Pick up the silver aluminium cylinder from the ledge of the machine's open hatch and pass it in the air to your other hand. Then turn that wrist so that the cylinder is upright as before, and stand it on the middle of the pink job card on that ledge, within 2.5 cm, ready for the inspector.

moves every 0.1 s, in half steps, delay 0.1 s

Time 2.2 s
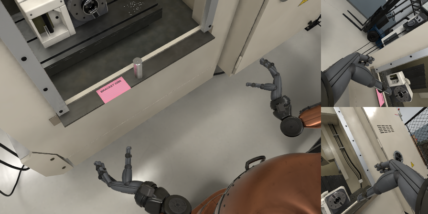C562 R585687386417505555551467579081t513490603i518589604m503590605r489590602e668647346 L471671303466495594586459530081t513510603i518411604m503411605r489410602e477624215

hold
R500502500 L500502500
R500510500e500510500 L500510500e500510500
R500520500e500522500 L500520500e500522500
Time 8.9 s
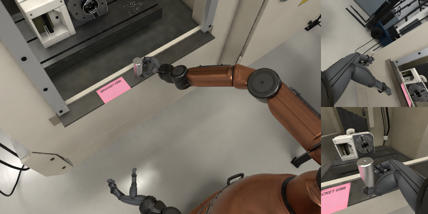C562 R481729416419559499499500600052t513508605i518573606m503571605r490571602e582672360 L471726303465495594586459530081t513510603i518411604m503411605r489410602e477679215

Rt500504500m500495500r500495500
Rt500504500i500496500m500495500r500495500
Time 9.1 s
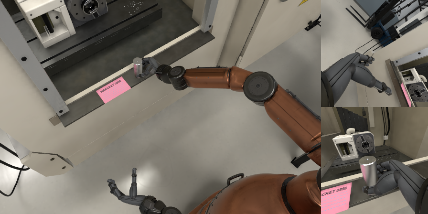C562 R480729416419559499499500600047t513510605i517571606m503568605r490568602e581672359 L471726303466495594586459530081t513510603i518411604m503411605r489410602e477679215

Rt500504500i500496500m500495500r500495500
Rt500504500i500496500m500495500r500495500
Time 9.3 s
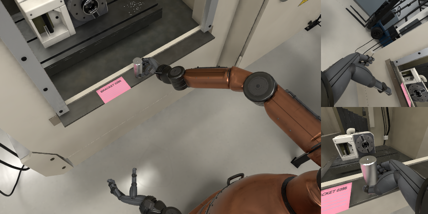C562 R480729416419559499499500600042t513512605i517569606m504565605r490565602e581672359 L471726303466495594586459530081t513510603i518411604m503411605r489410602e477679215

Rt500504500i500495500m500500499r500495500
Rt500504500i500495500m500501500r500495500
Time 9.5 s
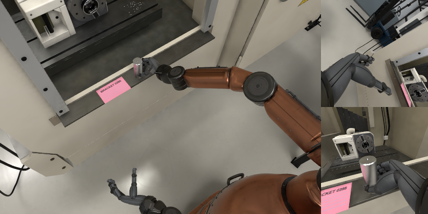C562 R480729416419559500499500600038t513514605i517566606m504563606r490562602e581672359 L471726303466495594586459530081t513510603i518411604m503411605r489410602e477679215

Rt500499500i500494500r500495500
Ri500494500r500495500
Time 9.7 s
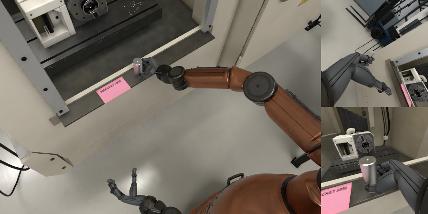C562 R480729416419559499499500600036t513515605i517563606m503565605r490559602e581672359 L471726303466495594586459530081t513510603i518411604m503411605r489410602e477679215

Rt501511498i500494499m500497499r500498499
Rt502526493i500489497m500493498r500501500
